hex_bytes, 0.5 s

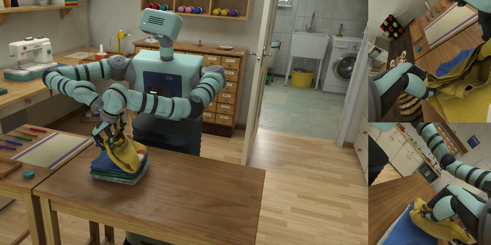R -225 539 1143, 28 96 -7, 93 -29 -23, 1, tips 11 28 105, 14 41 105, 4 43 106. L -249 549 1005, 30 96 2, 95 -30 6, 0, tips 11 -28 105, 22 -39 104, 4 -41 106. Base. Camera 689, 2 40 92, 100 -5 0

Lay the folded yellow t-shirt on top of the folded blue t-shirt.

7E66B293672980E7CCFFF8008008008008008008008008008266BF8F97118756B9FFF800800800800800800800800800800800800
